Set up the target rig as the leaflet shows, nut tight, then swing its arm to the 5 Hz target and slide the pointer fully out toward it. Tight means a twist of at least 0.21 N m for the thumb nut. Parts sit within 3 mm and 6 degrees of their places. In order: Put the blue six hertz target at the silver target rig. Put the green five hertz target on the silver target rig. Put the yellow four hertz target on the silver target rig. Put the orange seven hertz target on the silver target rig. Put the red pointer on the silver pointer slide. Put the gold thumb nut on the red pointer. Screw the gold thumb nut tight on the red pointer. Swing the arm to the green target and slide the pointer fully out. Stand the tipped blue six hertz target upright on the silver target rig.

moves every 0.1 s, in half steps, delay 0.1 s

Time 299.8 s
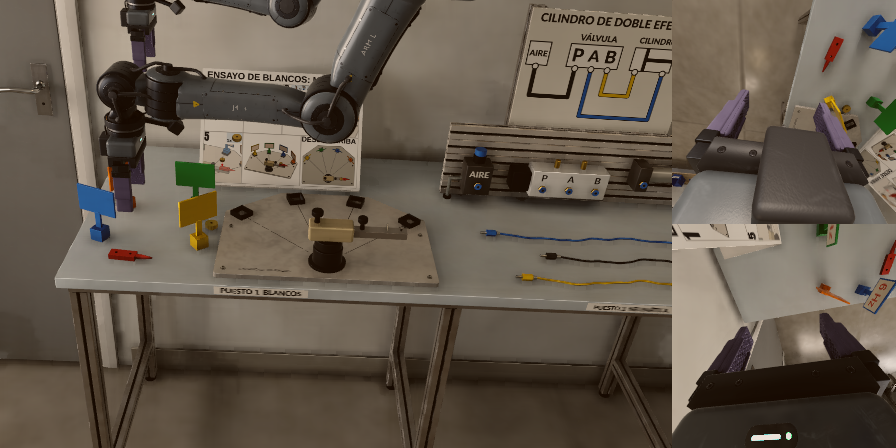C531 R394649664500600501504501400094e482605656 L416669543502600496496504600094e506616536

hold
B500501503
B502505512
B504509525
B505514537
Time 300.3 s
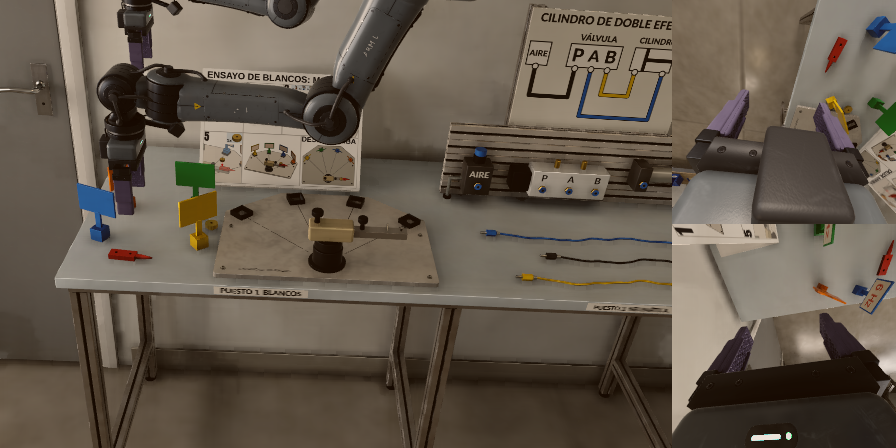C531 R392649659500600501506501400094e481605654 L417669539502600496494504600094e506616534

B506518547
B507521556
B507524564
B508527570
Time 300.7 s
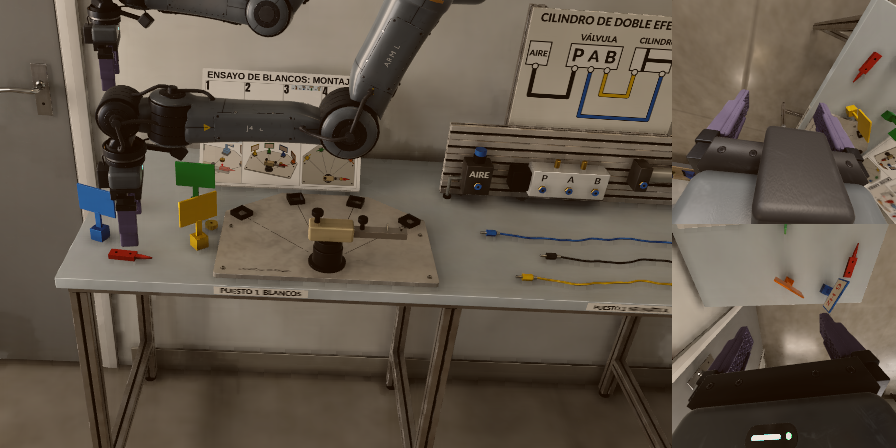C531 R381649627499600501522501402094e471605637 L424669512503600497478504598094e513616522

B508528573
B509528575
B509528575
B508528573
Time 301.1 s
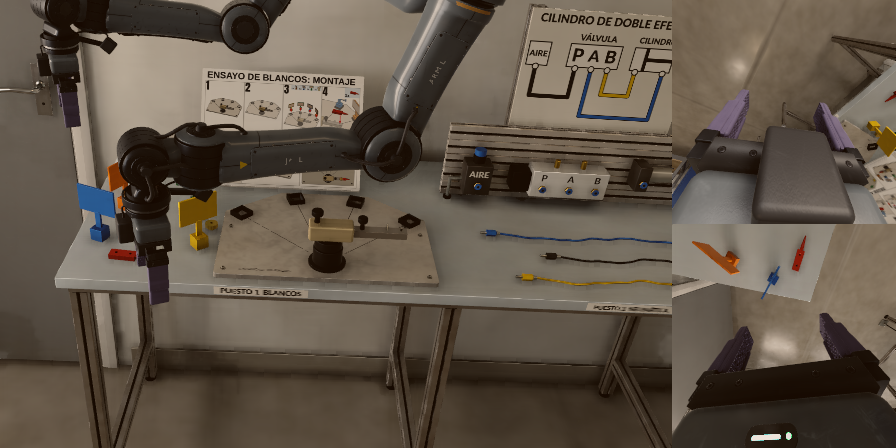C531 R376649576499600501543501410094e461605608 L443669474503600497457504590094e527616505

B508526569
B507524563
B507521555
B506517545
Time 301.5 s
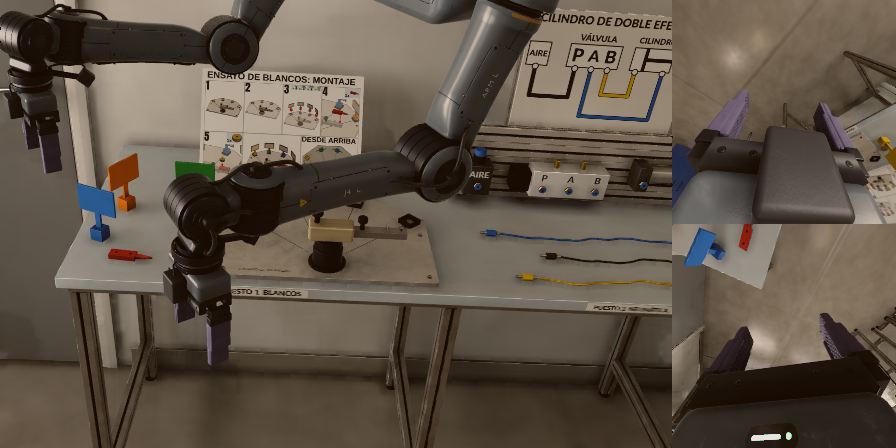C531 R380649530499600501561501421094e457605578 L468668444504600498439504579094e544616491

B504513534
B503508523
B501504511
hold
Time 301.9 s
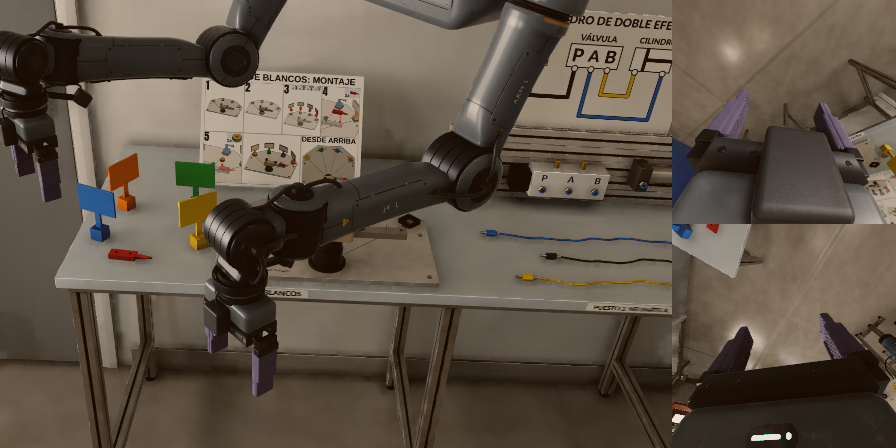C531 R386649510499600501568501427094e458605562 L481669432504600498432504573094e553616486

hold
hold
hold
hold
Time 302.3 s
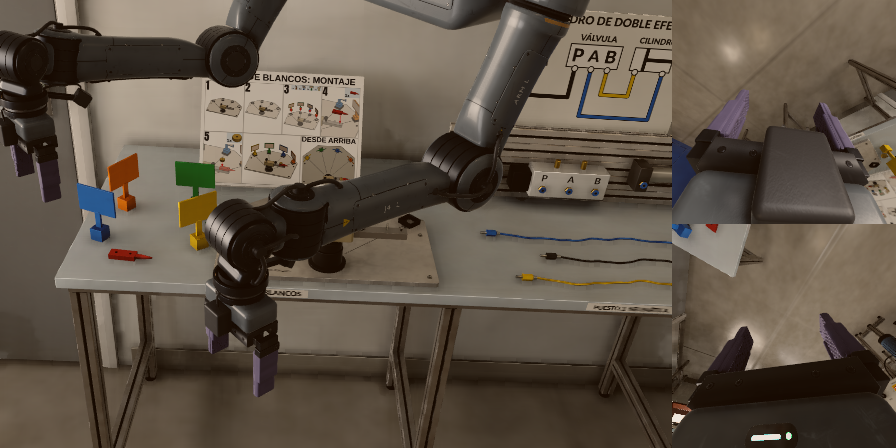C531 R386649510499600501568501427094e458605562 L481669433504600498432504573094e554616486

hold
R498500501
R493500499499498503500
R482500499495496509500
R474500500493494514500
R467500499493492518500
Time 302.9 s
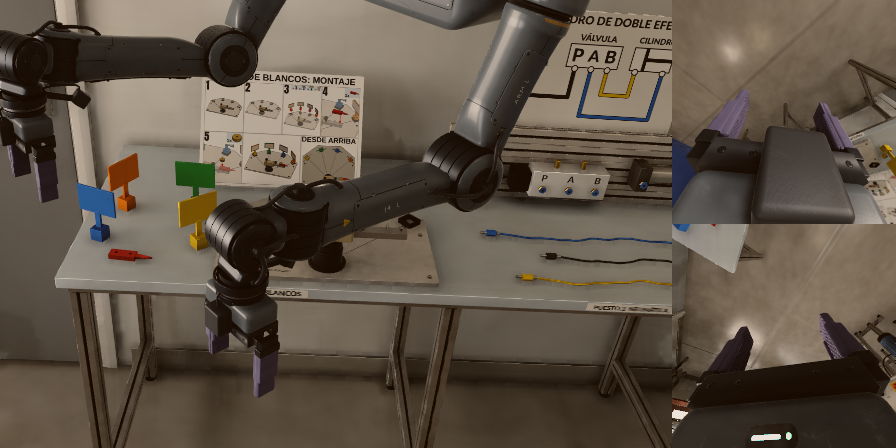C531 R385649510497600500569502427094e457605563 L481669433504600498432504573094e554616486

R459498496490488524500
R454496494488484527500
R453494492487480530500
R455490486486474534500e489510557
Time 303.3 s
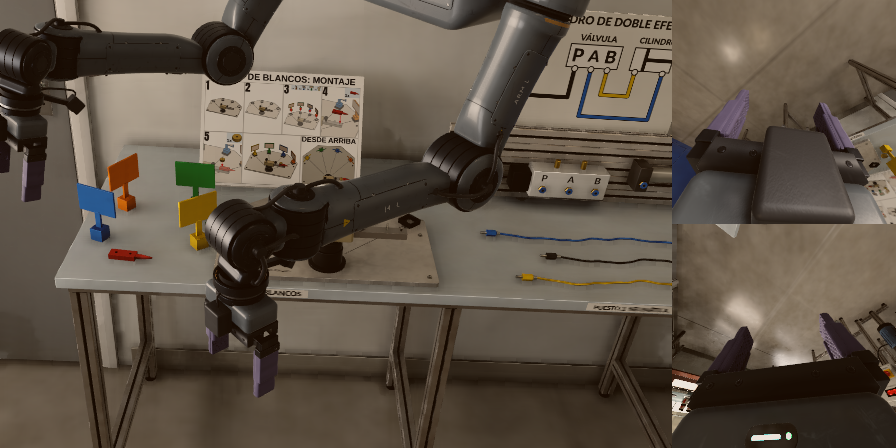C531 R375648509480597491574509434094e454606570 L481669433504600498432504573094e554616486

R458482477488462538500e483504562
R464474467492448543500e465490565
R475474463498438542500e454480570
R494486466506430539500e448470568
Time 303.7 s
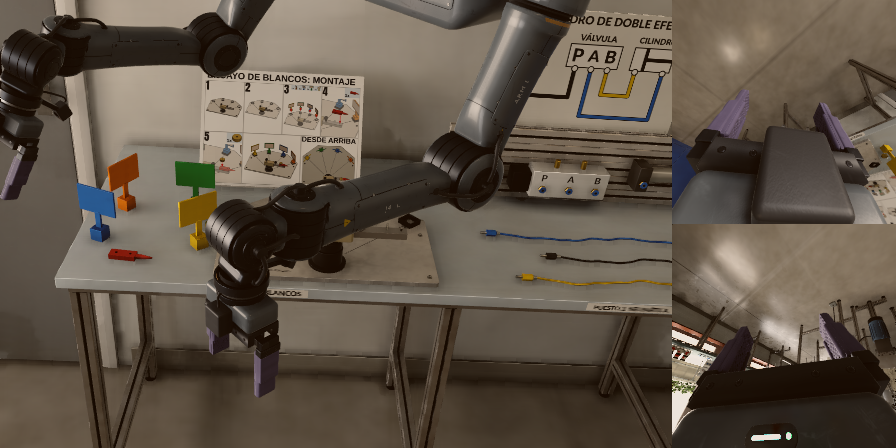C531 R367644504458587474585528456094e449606583 L481669433504600498432504573094e554616486

R505498481515428535500e444460563
R507512501525428528500e443450559
R509528527532430523500e444442557
R510544554534434518500e449438559
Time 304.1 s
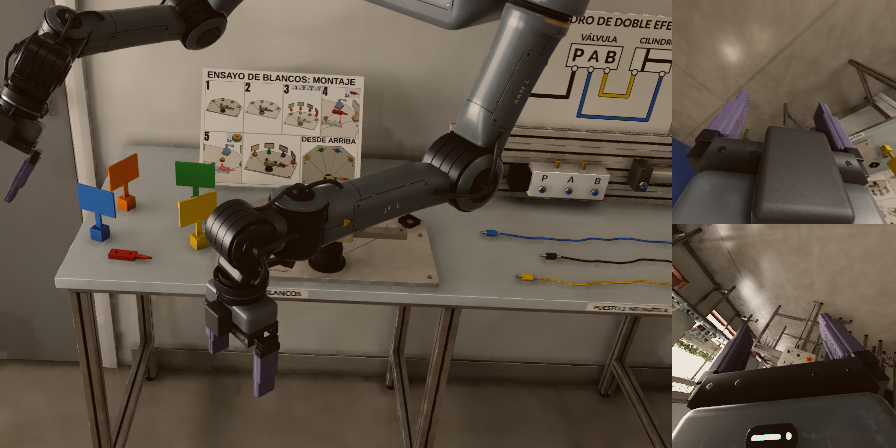C531 R368644500454579460585553508094e437598597 L481669433504600498432504573094e554616486

R514556583537438510500e457438562
R512562610538442503500e463436561
R512562630537448500500e469436561
R512560647536456493500e477436560
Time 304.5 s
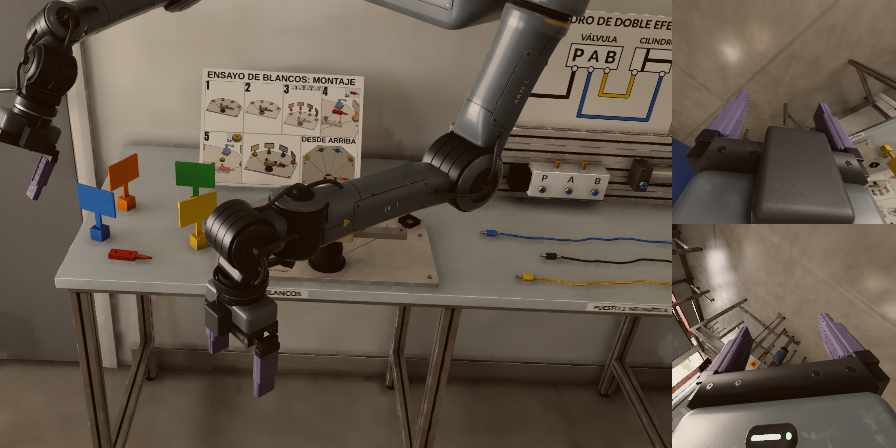C531 R371656517466587464563550559094e428584610 L481669433504600498432504573094e554616486

R515554659534464488500e482440555
R514542661531470487500e490446554
R518532660528476484500e494450548
R522522649525482483500e498452542
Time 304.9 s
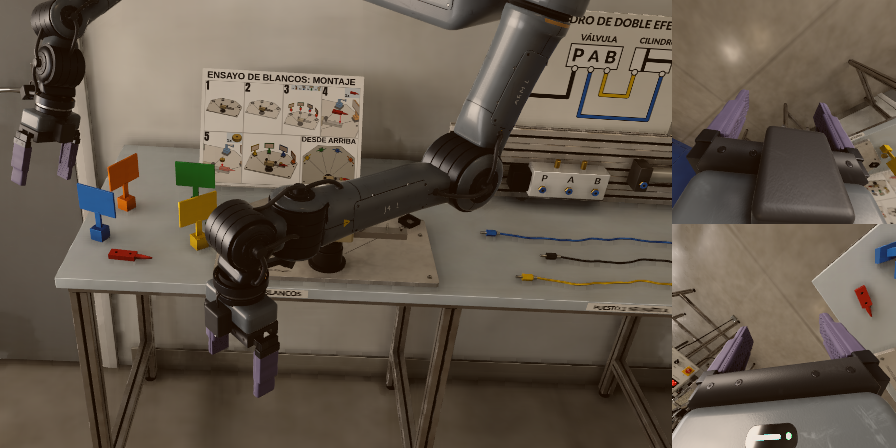C531 R375668552481596479545527585094e424571624 L481669433504600498432504573094e554616486

R522514634522486484500e500460537
R523510616518490486500e503468532
R520504594514494487500e504474524
R515502572511496489500e503480516
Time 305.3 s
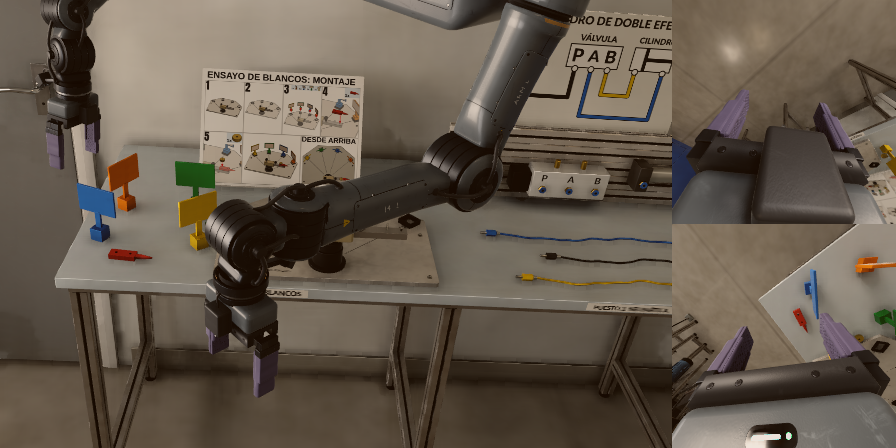C531 R381671582494600494536508593094e425562632 L481669433504600498432504573094e554616486

R511500545506498493500
R508500523503500497500
R502500506
hold
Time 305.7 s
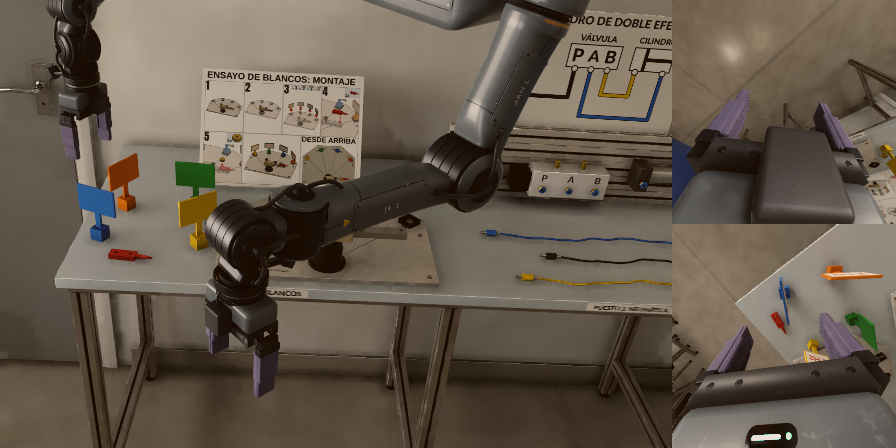C531 R383671593500600499535501594094e425559635 L481669433504600498432504573094e554616486

hold
hold
R500520500500500500460
R498542501500498500460
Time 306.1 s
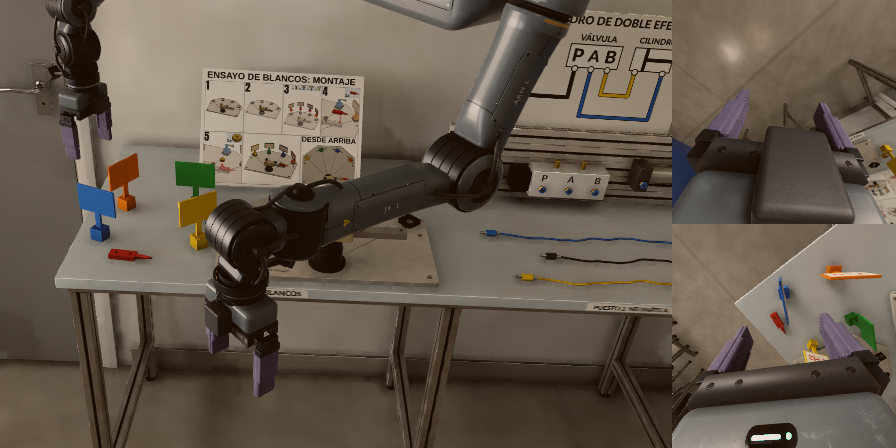C531 R383672593500600499535501594094e425559635 L481669433504600498432504573094e554616486

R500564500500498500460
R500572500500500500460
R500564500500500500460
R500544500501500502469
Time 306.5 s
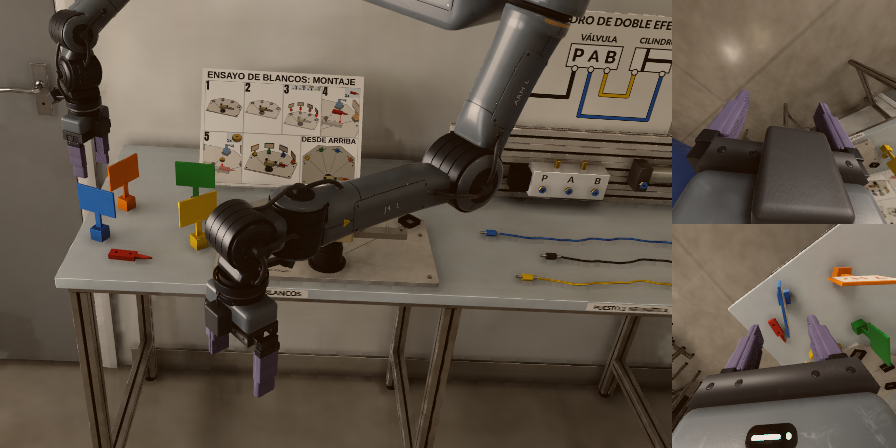C531 R383684593500600499534501594063e425566630 L481669433504600498432504573094e554616486

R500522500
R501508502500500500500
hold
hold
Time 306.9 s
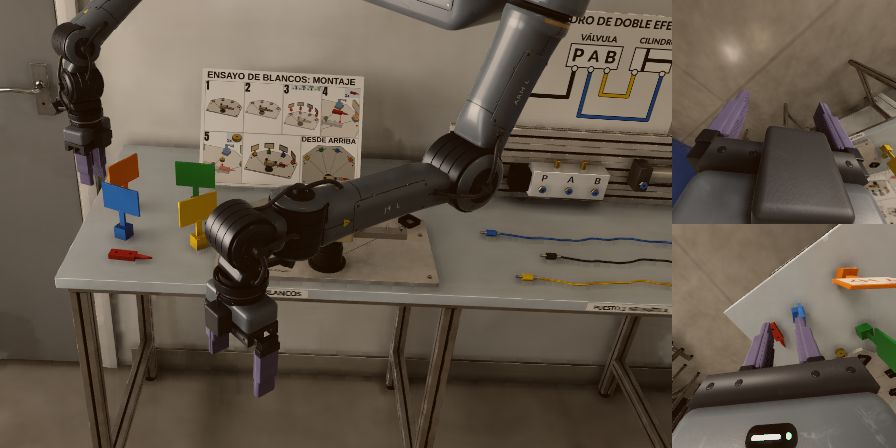C531 R383690594500600499534501594032e425570627 L481669433504600498432504573094e554616486

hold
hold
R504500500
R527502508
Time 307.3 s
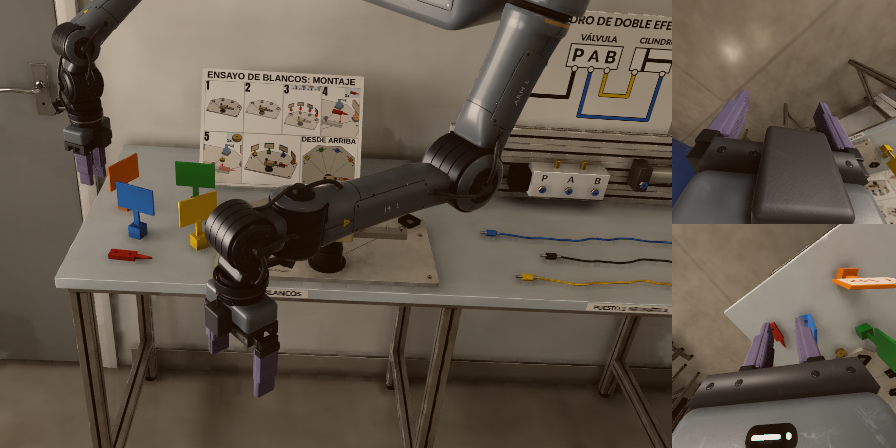C531 R383690594500600499534501594032e425570627 L481669433504600498432504573094e554616486

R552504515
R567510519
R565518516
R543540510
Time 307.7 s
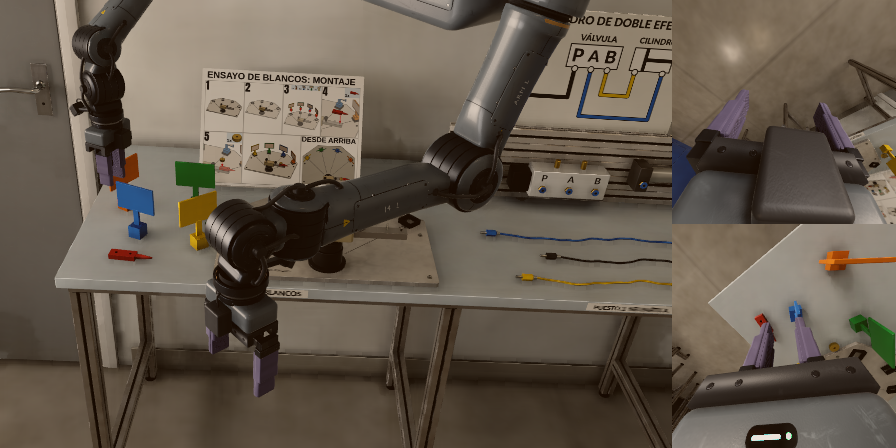C531 R395692597500600499534501594032e427568633 L481669433504600498432504573094e554616486

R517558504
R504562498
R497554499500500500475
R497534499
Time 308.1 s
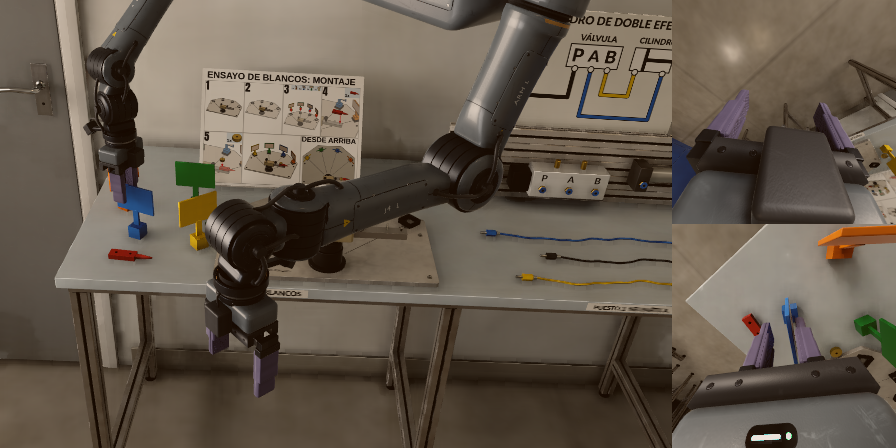C531 R399704597500600499534501594032e429574631 L481669433504600498432504573094e554616486

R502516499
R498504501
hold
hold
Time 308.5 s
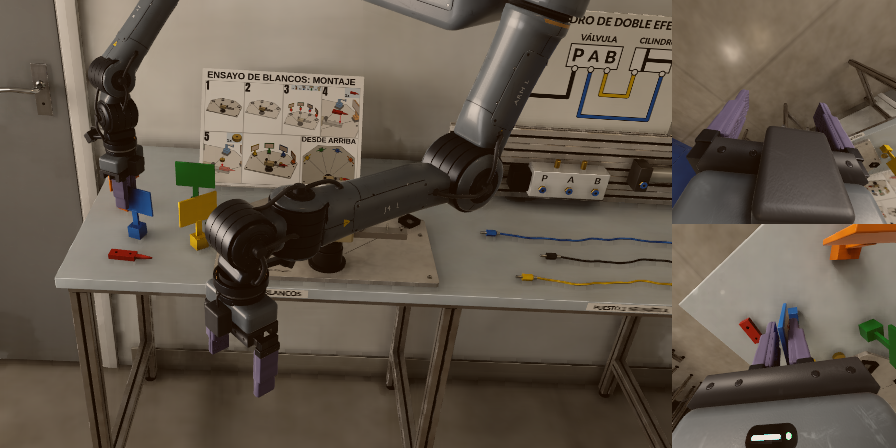C531 R398707597500600499534501594010e430578628 L481669433504600498432504573094e554616486

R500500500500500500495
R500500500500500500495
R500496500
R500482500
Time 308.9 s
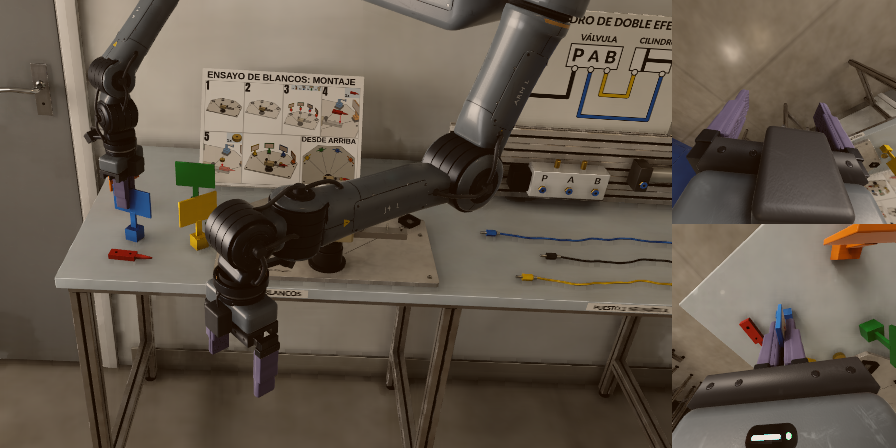C531 R398708597500600499534501594009e430578628 L481669433504600498432504573094e554616486

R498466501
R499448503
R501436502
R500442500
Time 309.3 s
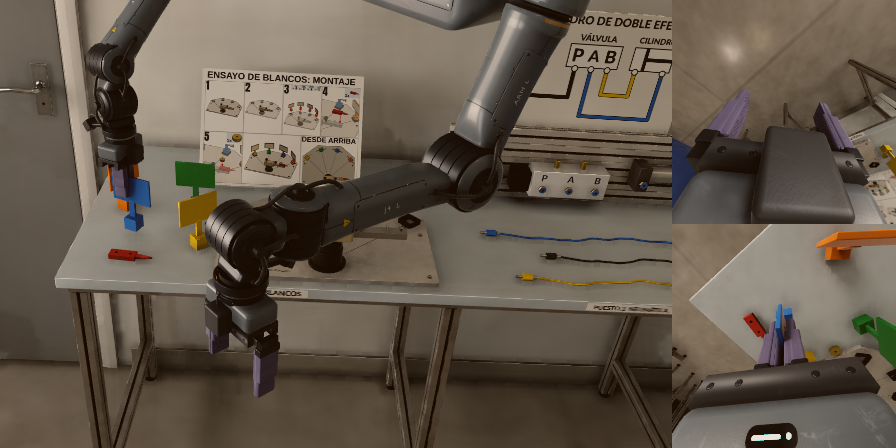C531 R398698597500600499534501594009e429573632 L481669433504600498432504573094e554616486

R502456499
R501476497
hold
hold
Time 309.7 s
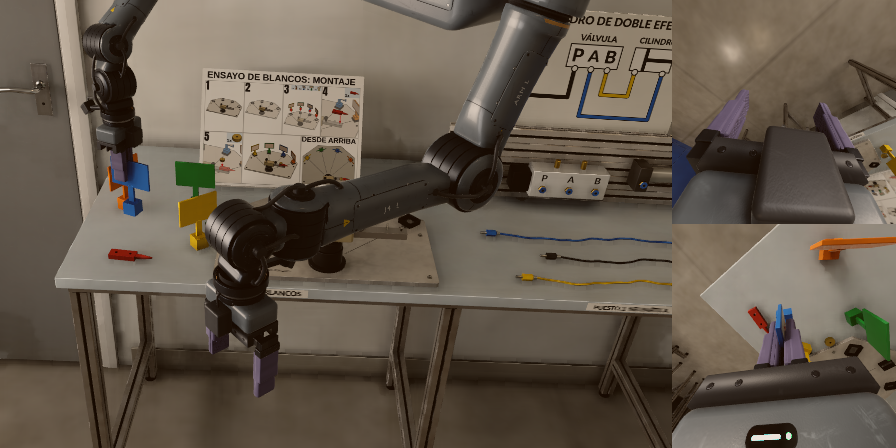C531 R398690597500600499534501594009e429566637 L481669433504600498432504573094e554616486

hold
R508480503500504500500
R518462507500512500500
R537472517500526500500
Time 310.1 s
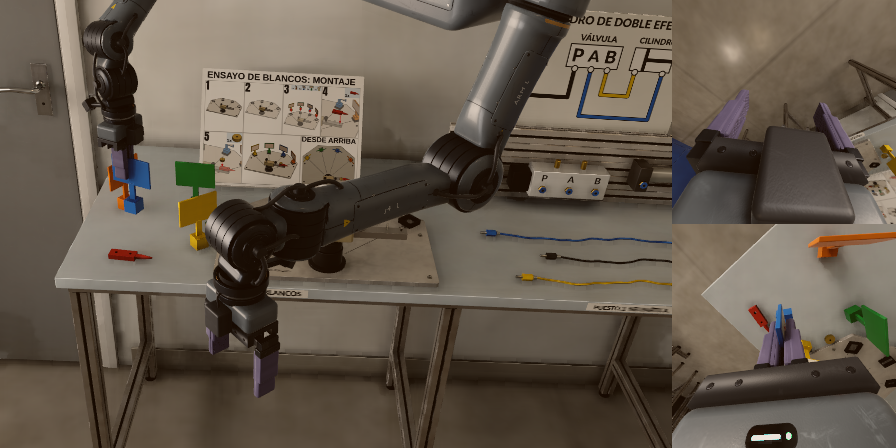C531 R400688597500600499537501593009e429565638 L481669433504600498432504573094e554616486

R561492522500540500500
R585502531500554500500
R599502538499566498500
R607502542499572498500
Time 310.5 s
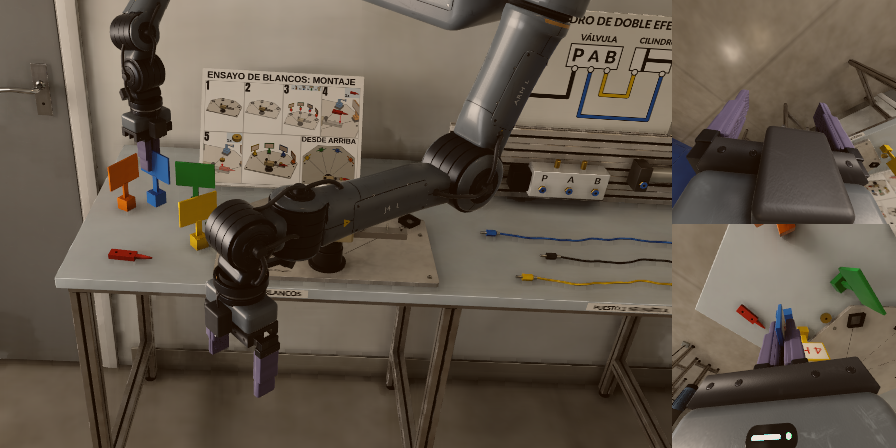C531 R415686602499600499566501575009e432558645 L481669433504600498432504573094e554616486

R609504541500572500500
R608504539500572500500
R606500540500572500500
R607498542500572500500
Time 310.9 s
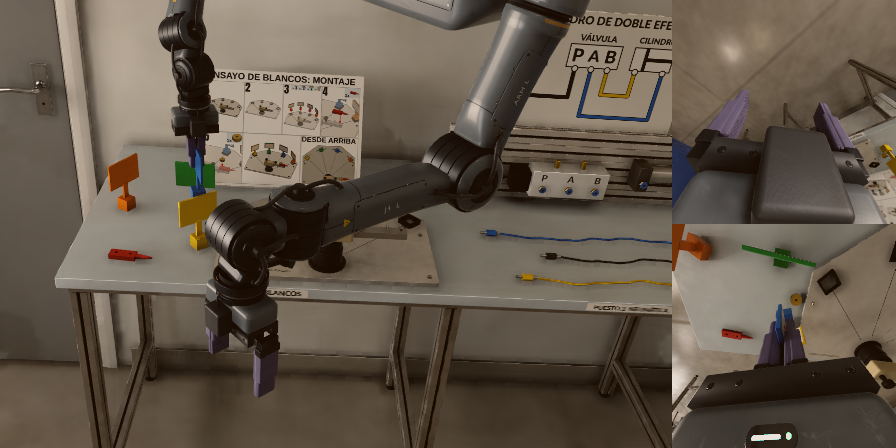C531 R438686610499600500596501529009e436552652 L481669433504600498432504573094e554616486

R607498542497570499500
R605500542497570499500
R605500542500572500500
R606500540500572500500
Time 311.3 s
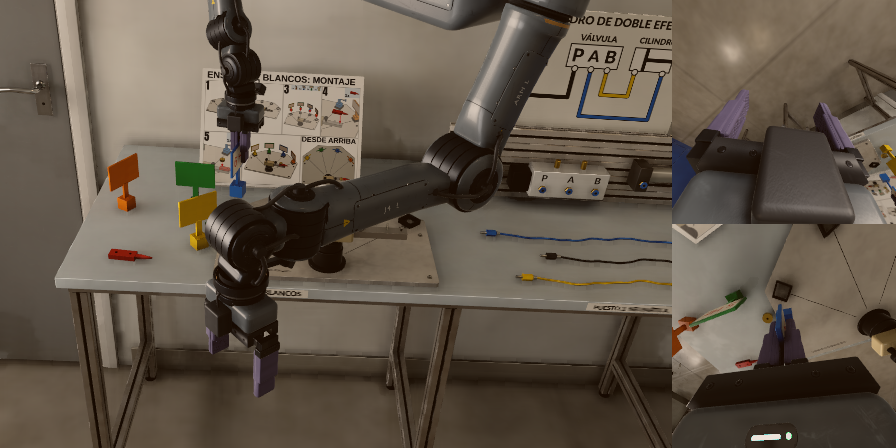C531 R460686620499600500597501474009e438550655 L481669433504600498432504573094e554616486

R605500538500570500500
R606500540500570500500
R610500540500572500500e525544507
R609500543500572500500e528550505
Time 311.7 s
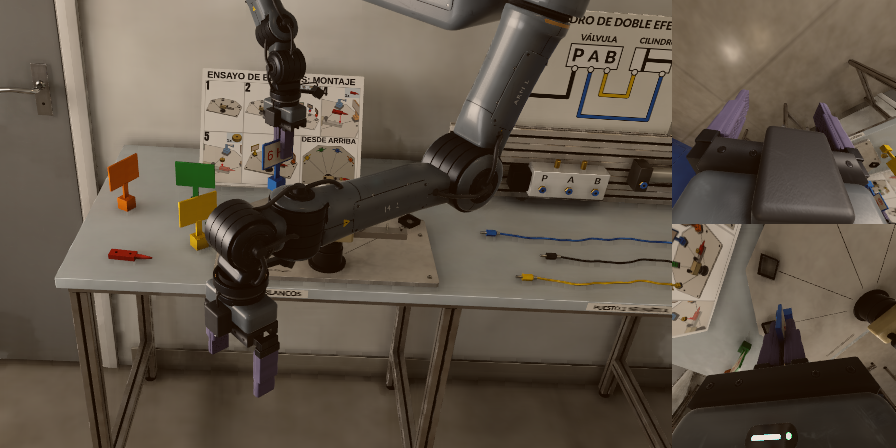C531 R480686627499600500573501432009e442555657 L481669433504600498432504573094e554616486

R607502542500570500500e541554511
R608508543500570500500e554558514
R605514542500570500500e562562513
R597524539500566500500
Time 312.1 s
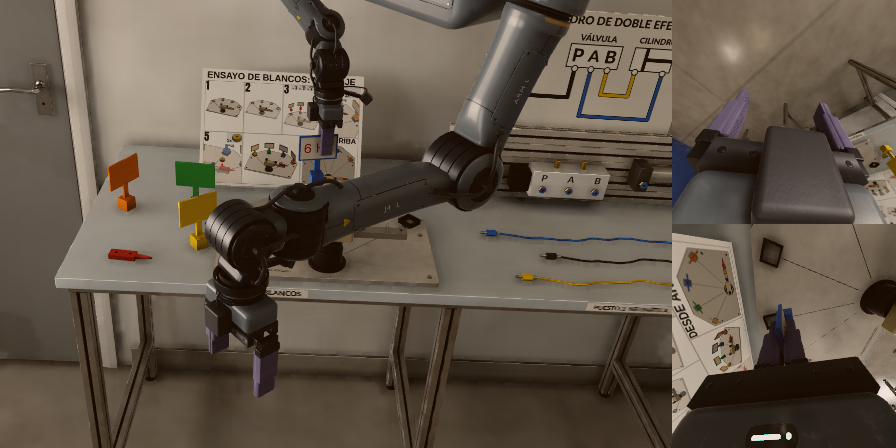C531 R507687639500600501520501402009e451567659 L481669433504600498432504573094e554615486

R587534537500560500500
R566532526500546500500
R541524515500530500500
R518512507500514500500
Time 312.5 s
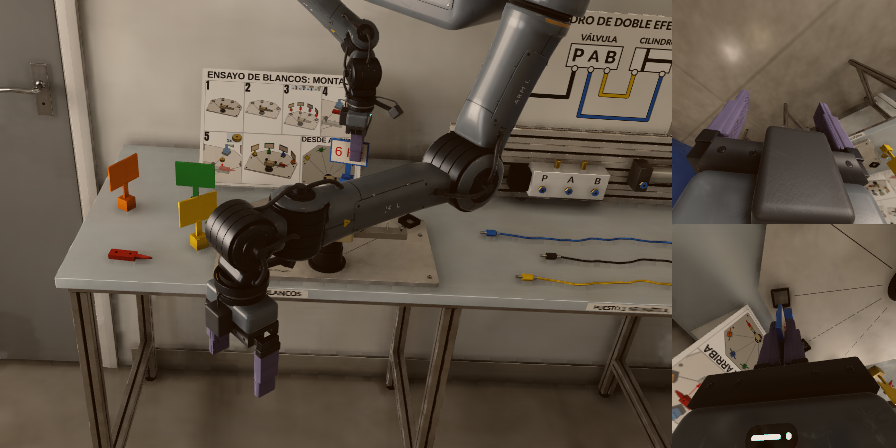C531 R524694646500600501480501402009e465578661 L481669433504600498432504573094e554616486

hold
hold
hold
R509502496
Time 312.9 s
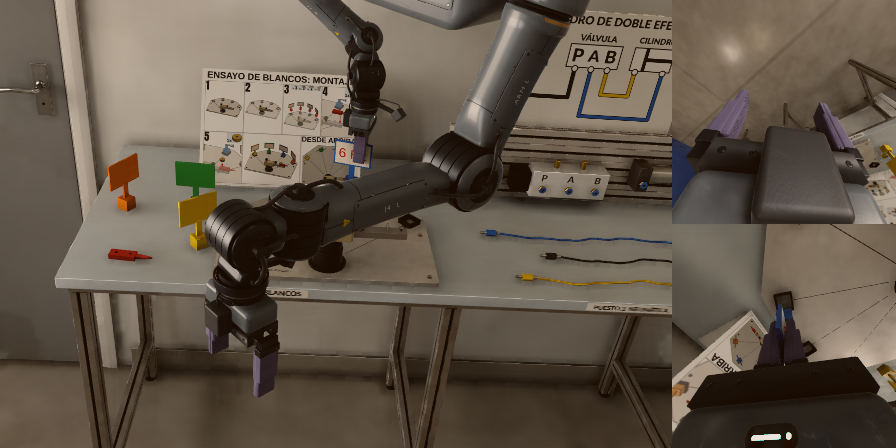C531 R526695647500600501476501403009e468580661 L481669433504600498432504573094e554616486

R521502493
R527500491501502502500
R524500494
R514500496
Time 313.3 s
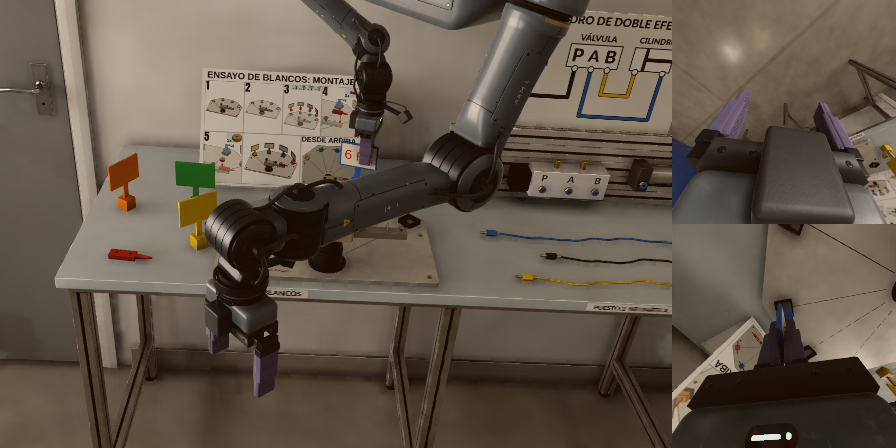C531 R530695645500600501475501403009e471582661 L481669433504600498432504573094e554616486

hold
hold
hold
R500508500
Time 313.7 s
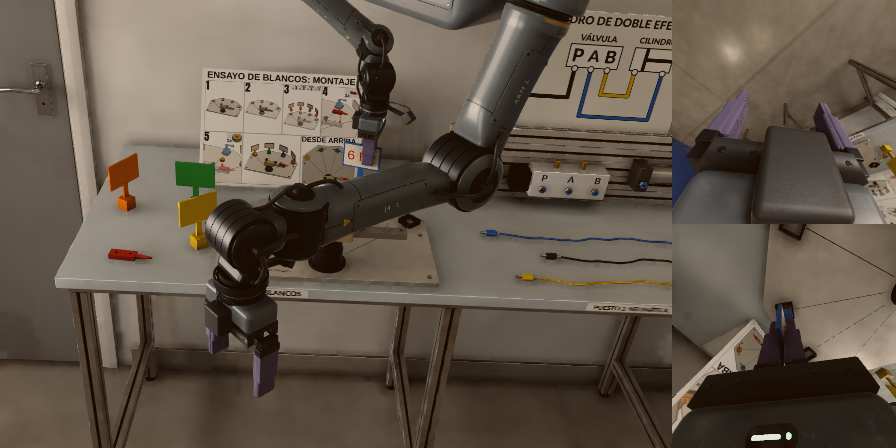C531 R531695645500600501476501403009e472583661 L481669433504600498432504573094e554616486

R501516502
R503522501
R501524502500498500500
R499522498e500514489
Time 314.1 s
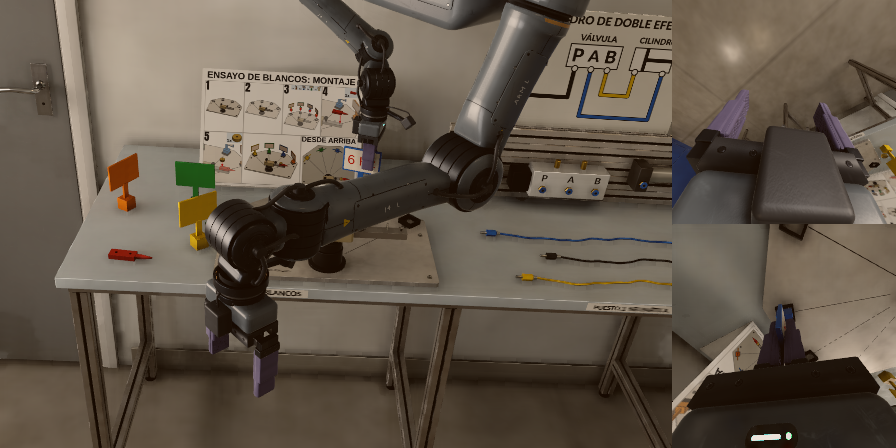C531 R531699645500600501476501403009e473584660 L481669433504600498432504573094e554616486

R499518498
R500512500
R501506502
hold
